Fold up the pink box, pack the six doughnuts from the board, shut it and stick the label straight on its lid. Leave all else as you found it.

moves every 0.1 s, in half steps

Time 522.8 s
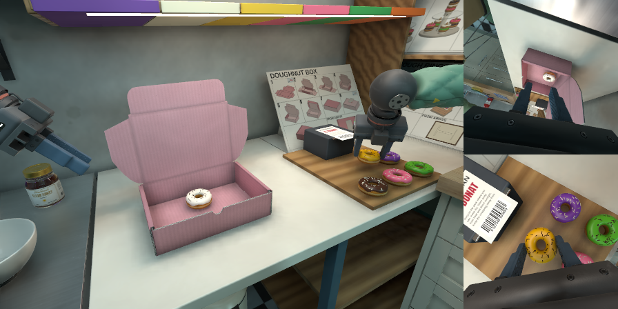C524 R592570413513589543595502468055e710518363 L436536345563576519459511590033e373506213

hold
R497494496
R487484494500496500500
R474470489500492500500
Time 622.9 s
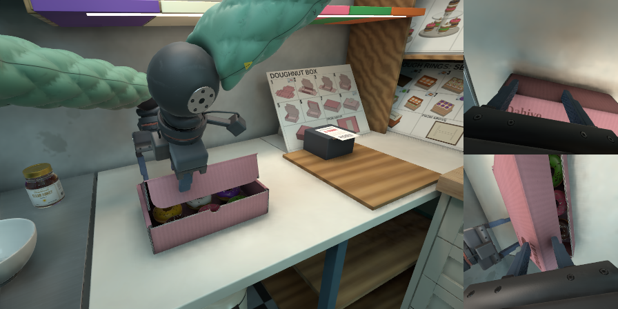C524 R473552356478586547538552423041e590442355 L452568384508597477591503542082e424492279

R503508499509500504500
R503508499509500504500
R503508499509500504500
R503508499509500504500
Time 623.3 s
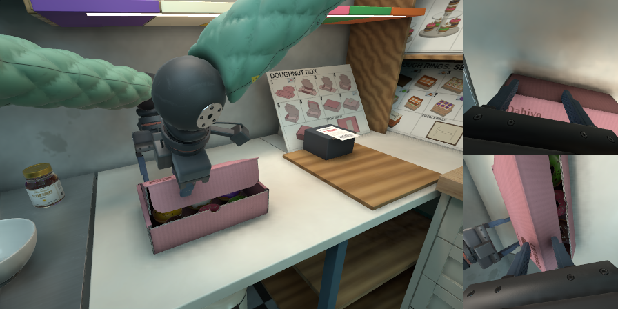C524 R474554355476582551537557426041e588442355 L452568384508597477591503542082e424492279

R503508499509500504500
R503508499509500504500
R503506499507500504500
R503504499
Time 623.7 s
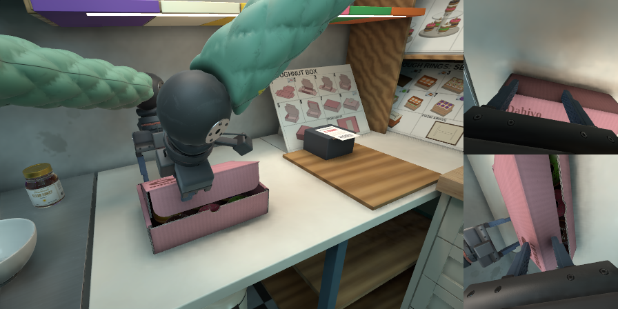C524 R474556355474579555535561429041e587442354 L452568384508597477591502542082e424492279

hold
hold
hold
R501500503504500502500
R501502503505500503500e490524515
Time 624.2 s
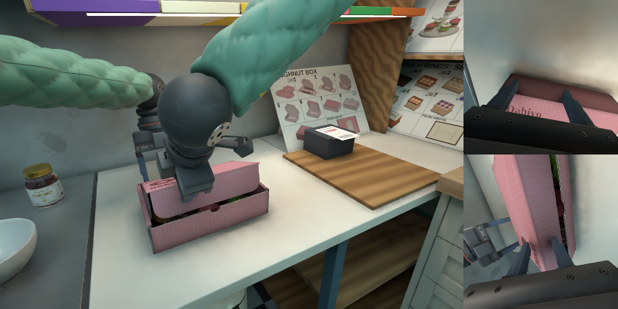C524 R474556354473579556535562430041e586442354 L452568384508597477591503542082e424492279

R502506501507500504500e491532522
R502508501509500504500e489534522
R504510500509502504500
R504510500509502504500e487530518
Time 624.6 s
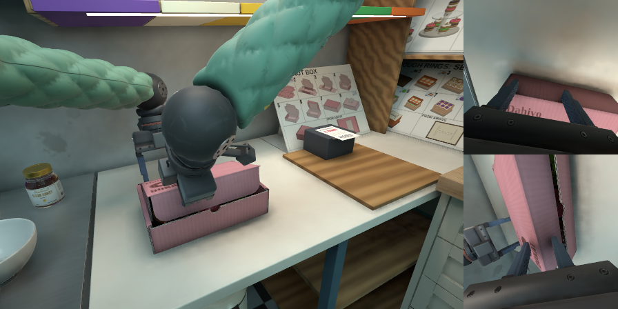C524 R475558354472575559534566433041e586445356 L452569384508597477591503542082e424492279

R503508499509500504500
R503508499509500504500
R503510499509500504500
R501510498507500504500
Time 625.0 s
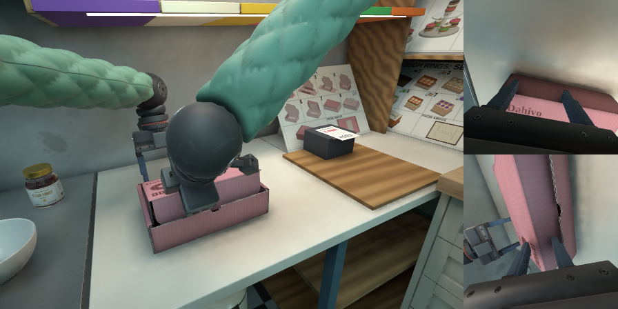C524 R475560353470571563532570436041e584448357 L452568384508597477591503542082e423492279

R501508498505500503500
hold
hold
hold
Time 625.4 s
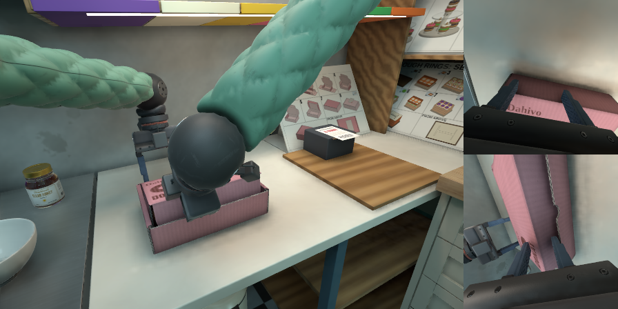C524 R475561352469570565531572438041e583448357 L452568384508597477591503542082e424492279

R501496503498500499500
R502496501487500494500
R504496500477502488500
R504496500470502485500
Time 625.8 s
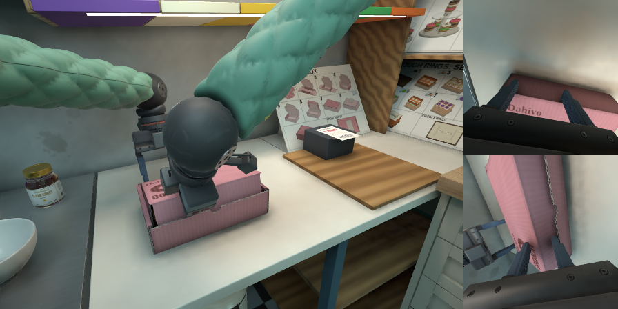C524 R475561353474579556535562430040e585449359 L452568384508597477591502542082e423492279

R504494497468500484506
R504496493466500483500e515528523
R505500489465500485511
R504502487467500486500
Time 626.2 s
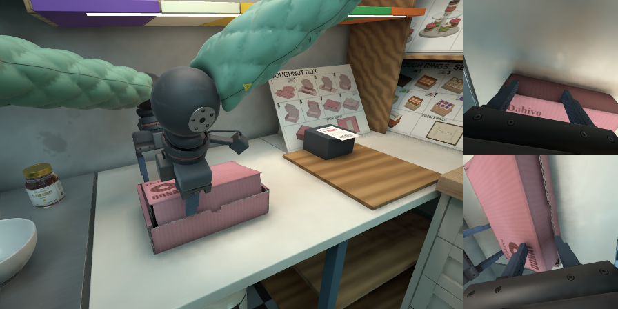C524 R475561353484592535541538417052e590452362 L452568384508597477591503542082e423492279

R506506487470500485506
R507510486473500487500
R506512487479500489500
R504510491487500494500
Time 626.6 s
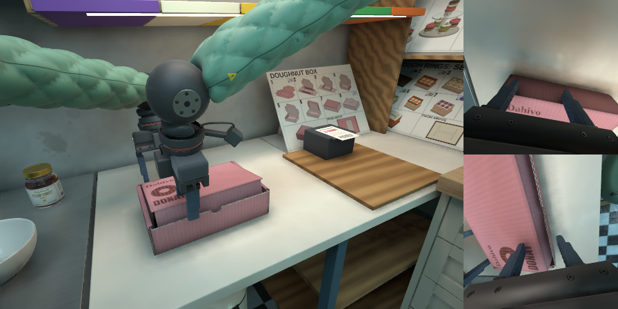C524 R476563351492598518543520412059e592459367 L452568384508597477591503542082e423492279

R504512496e488522510
R504510496
R504510496
R504512497
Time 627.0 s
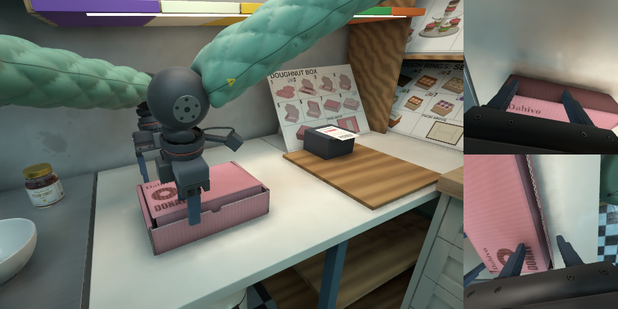C524 R476565351493598517544519412059e591460368 L452568384508597477591503542082e423492279

R501510498
R501510498
R501510498
R500510500
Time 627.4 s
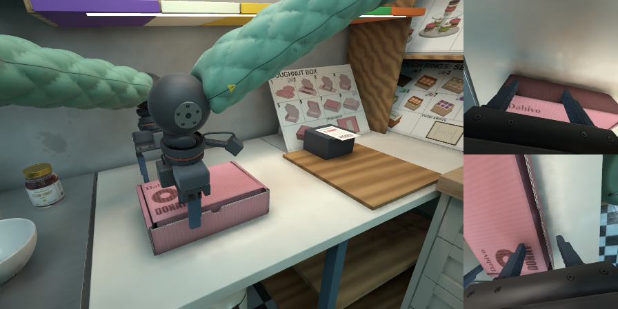C524 R476567351493598517544519412058e590461368 L452568384508597477591503542082e423492279

hold
hold
R501502498
hold
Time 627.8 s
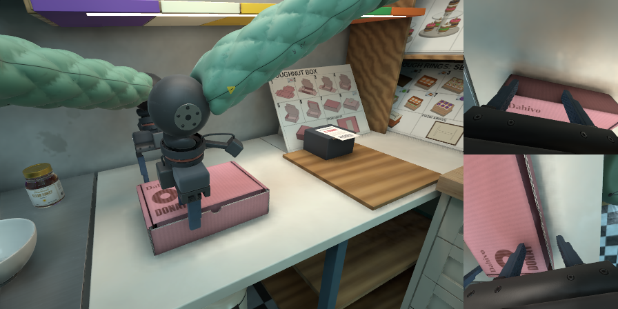C524 R476568351493598517544519412058e590462368 L452568384508597477591503542082e424492279

R501504498
R501506498
R501506498
R501504498
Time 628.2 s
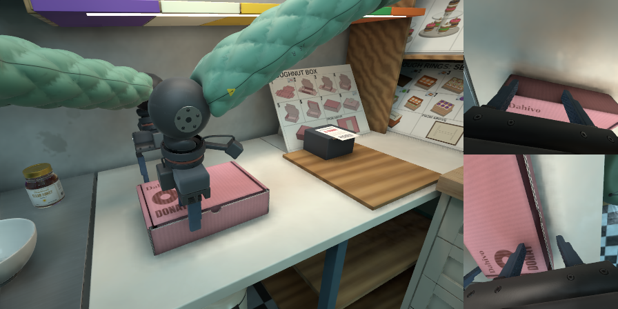C524 R476568351493598517544519412058e590462368 L452568384508597477591503542082e423492279

R501504498
R501504498
R501504498
hold
hold
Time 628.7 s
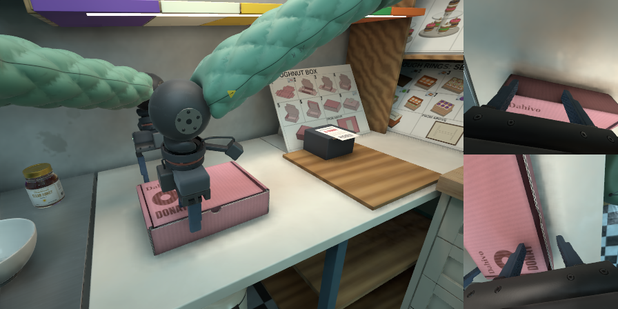C524 R476569351493598518544519412058e590462368 L452568384508597477591503542082e423492279

R501482498500500500503 L500492500
R504458500500500500495 L498486504500500500504
R522434511505500503500e533478496 L500480504
R542424523511500505489 L505474503498500499500
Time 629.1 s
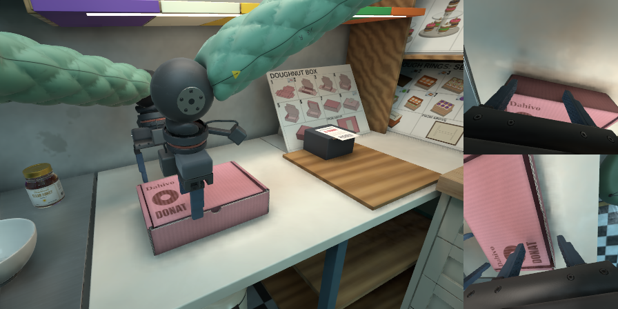C524 R479560353492598520543522412052e594459367 L451566385508597476591502542086e424491280

R563436540516500508500e573468496 L508470502
R575454551520500510500 L508472502496500498500
R578464559522500511500 L509476500496500498500
R582466561521500511495e592490499 L511478501496500498505e521506521
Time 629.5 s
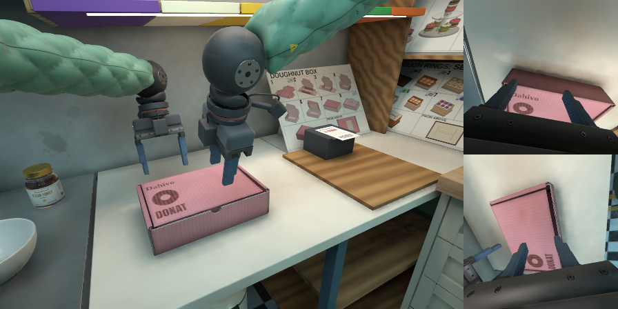C524 R494551363484593533541537417045e613451366 L453561386510596474591502542091e425490281

R581464558521500511500 L512476499496500498500
R580460555522500509497e604532516 L511474496496500498500
R581460558522500509500 L511472496496500498500
R580464560521502511497e606548515 L514474498496500498504
